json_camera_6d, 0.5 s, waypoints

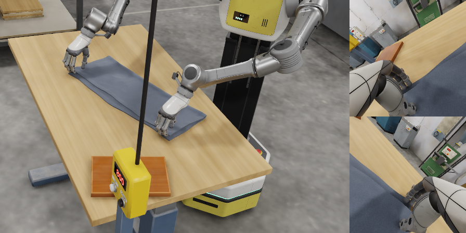R -425 -213 2088, -13 80 59, -65 38 -66, 39, tips 14 23 135, 25 79 135, 6 79 136, -11 79 131. L -33 43 1828, -12 79 60, 65 -39 65, 39, tips 14 -23 134, 25 -79 135, 6 -79 135, -11 -79 131. Camera 1143, 13 -80 -59
{"right": {"position": [-0.425, -0.213, 2.088], "rotation": [0.751, 0.466, -0.468, -0.648, 0.383, -0.658], "gripper": 0.039, "thumb": [0.014, 0.023, 0.135], "index": [0.025, 0.079, 0.135], "middle": [0.006, 0.079, 0.136], "ring": [-0.011, 0.079, 0.131]}, "left": {"position": [-0.033, 0.043, 1.828], "rotation": [-0.749, -0.467, 0.470, 0.651, -0.391, 0.650], "gripper": 0.039, "thumb": [0.014, -0.023, 0.134], "index": [0.025, -0.079, 0.135], "middle": [0.006, -0.079, 0.135], "ring": [-0.011, -0.079, 0.131]}}

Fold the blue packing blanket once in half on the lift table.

{"right": {"position": [-0.426, -0.211, 2.090], "rotation": [0.751, 0.465, -0.469, -0.642, 0.352, -0.681], "gripper": 0.041, "thumb": [0.014, 0.022, 0.134], "index": [0.025, 0.078, 0.135], "middle": [0.006, 0.079, 0.136], "ring": [-0.011, 0.080, 0.131]}, "left": {"position": [-0.034, 0.045, 1.829], "rotation": [-0.750, -0.463, 0.473, 0.645, -0.355, 0.677], "gripper": 0.039, "thumb": [0.014, -0.024, 0.134], "index": [0.025, -0.078, 0.135], "middle": [0.006, -0.078, 0.135], "ring": [-0.011, -0.079, 0.131]}}
